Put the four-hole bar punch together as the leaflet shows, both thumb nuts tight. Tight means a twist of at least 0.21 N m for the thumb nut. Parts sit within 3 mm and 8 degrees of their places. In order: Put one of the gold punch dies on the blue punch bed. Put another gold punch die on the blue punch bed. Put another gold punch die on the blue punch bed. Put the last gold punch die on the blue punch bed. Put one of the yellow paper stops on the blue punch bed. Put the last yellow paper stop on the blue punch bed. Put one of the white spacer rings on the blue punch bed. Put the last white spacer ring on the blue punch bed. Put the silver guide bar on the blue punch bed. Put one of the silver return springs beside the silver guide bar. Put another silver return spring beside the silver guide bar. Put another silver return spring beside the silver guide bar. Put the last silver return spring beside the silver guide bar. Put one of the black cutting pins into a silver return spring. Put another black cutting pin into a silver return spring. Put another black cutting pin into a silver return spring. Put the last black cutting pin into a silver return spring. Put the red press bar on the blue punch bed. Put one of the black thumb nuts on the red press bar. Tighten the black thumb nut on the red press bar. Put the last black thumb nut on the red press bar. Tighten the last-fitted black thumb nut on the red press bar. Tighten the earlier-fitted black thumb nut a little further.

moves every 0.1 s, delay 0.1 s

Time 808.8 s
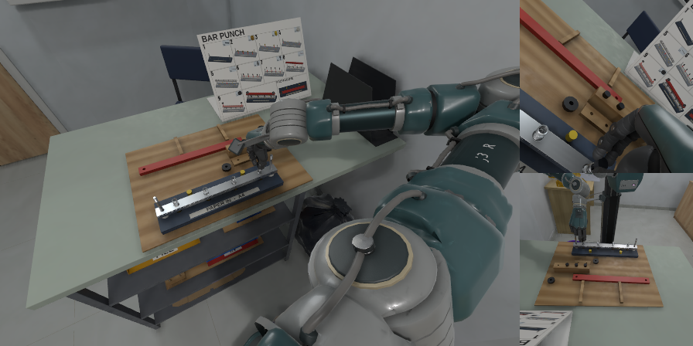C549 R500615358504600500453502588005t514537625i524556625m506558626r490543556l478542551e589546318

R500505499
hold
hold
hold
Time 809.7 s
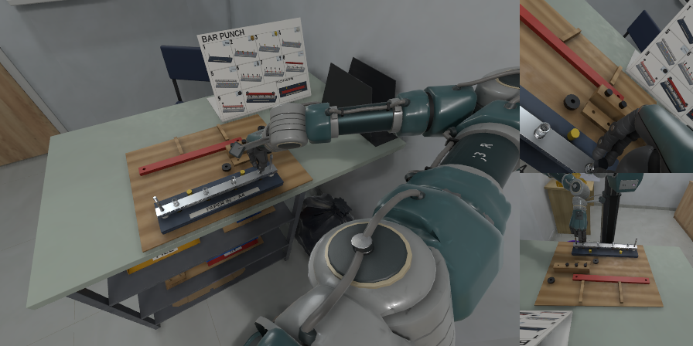C549 R500617358504600500453501588007t515535625i524556625m506558626r490543556l478542551e589547319

Rt500499500i500503500m500502500
Rt500498500i500503500m500503500
R500498498t500495500i500506501m500505500r500499501l500499501
R500490498t500492499i500508500m500507499r500497503
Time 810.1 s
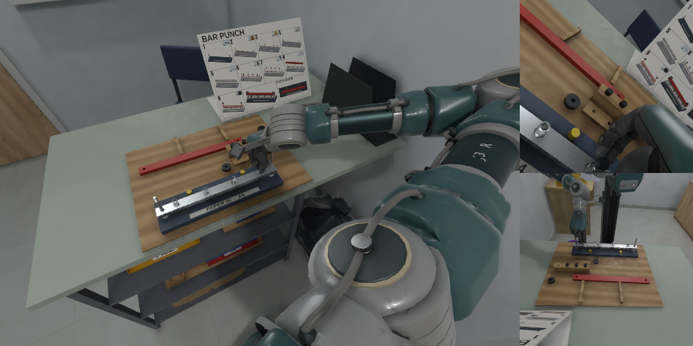C549 R500617358504600500453502588012t515533625i524559625m506562626r490543556l478542551e589547319

R500482501t500494499m500505499r500498506l501498505
R498482515r500499504l501499504
R496488530500500501500r500500503l501499506
R495494544r500500502
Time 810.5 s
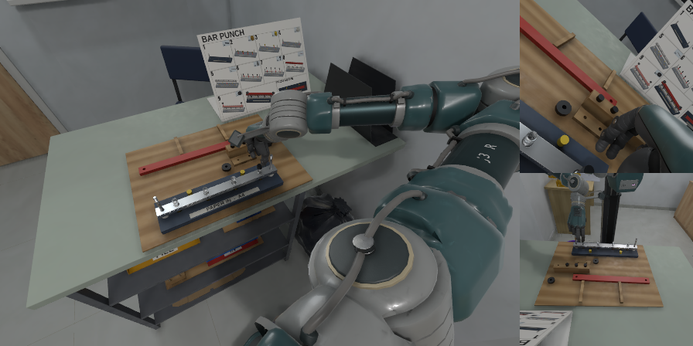C549 R499611362504600500453501588025t514527624i524567625m506567625r490540561l479540555e589546319

R496499551500500502500r500500502l500499504
R496505552i499500500r500500502l500500502
R496509549m500499500r500500502l500500501
R496513541501500501500r500500502
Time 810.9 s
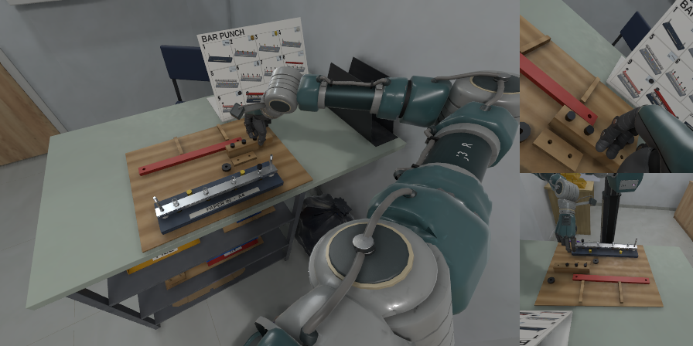C549 R498612383502600499453501588025t514527624i524567625m506567625r490540564l479539559e584551324

R497515531501500502500r500500502
R499516517
R500513508
R500507502
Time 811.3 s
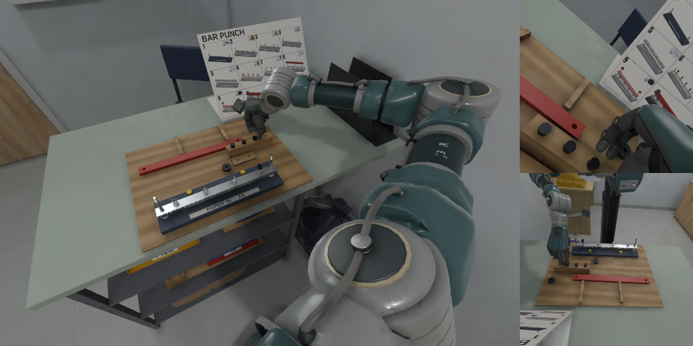C549 R497618395500600499453501588025t514527624i523567625m506567625r490540566l479539559e578556329

hold
hold
hold
R499502499
R498504500
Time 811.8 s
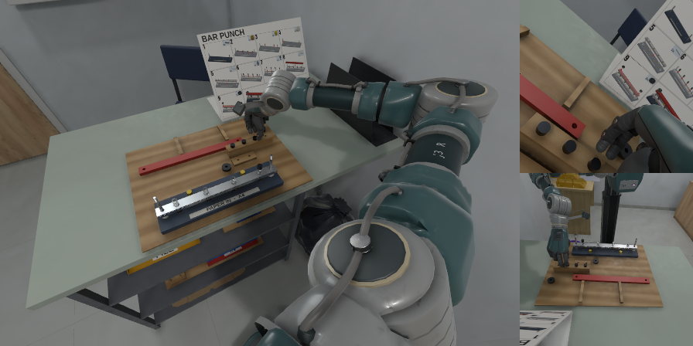C549 R497619395500600500453500588025t514527624i523567625m506566625r490540566l479539559e578556329

R499507500
R500508500t501502500i500498500m500498500
R500506499t501504500i500496500m500496500
R500503499500501500500m500495500
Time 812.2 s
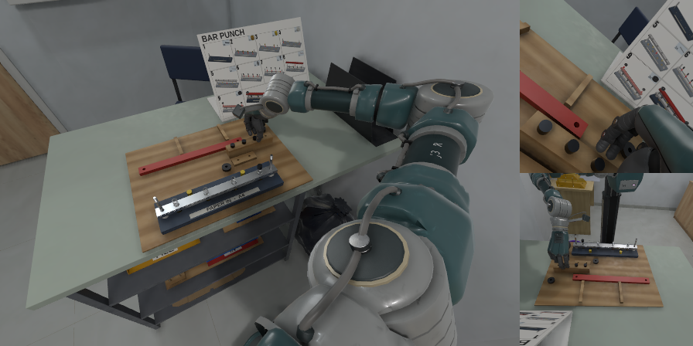C549 R496622396500600500453500588024t515527624i523566625m506566625r490540566l479539559e577557330

Rt500503500i500496500m500495500
Rt500503500i500496500m500495500
Ri500501500m500495500
R500500498500499500500t500503500m500495500
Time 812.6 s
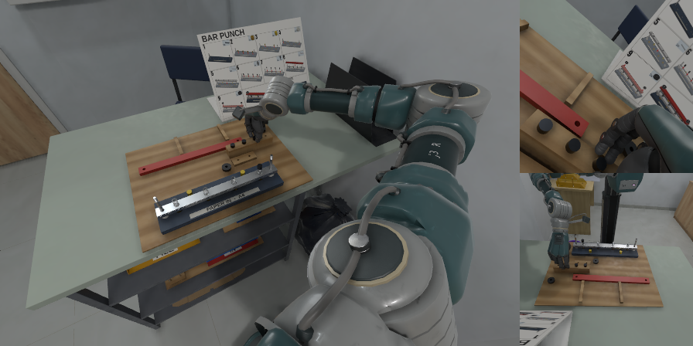C549 R496623396500600500454500589015t515531624i524563626m506560625r490540566l479539559e577557330

Rt500503500m500495500
R500500498500500500500t500503500m500495500
Rt499500500m500499500
Rt500506498i500497499m500498498r500500499l500500499
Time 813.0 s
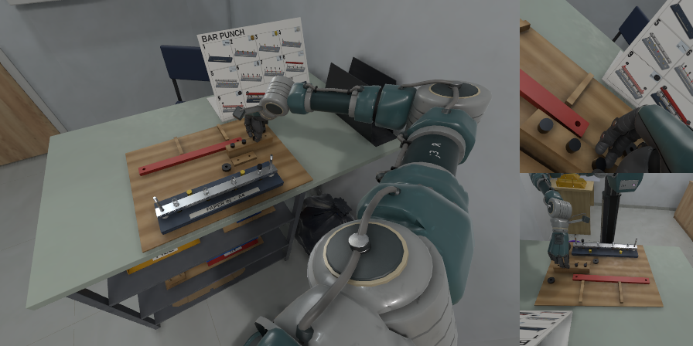C549 R496623396500600500453500588011t515533624i523564625m506555626r490540566l479539559e577557330

R500500498t501512496i499493499m500495497r500500497l500500497
R500498498t502516495i499492498m500493496l501500497
R499495499t501513495r500500497
R499491499t500513495m499491496r500500497l501501498
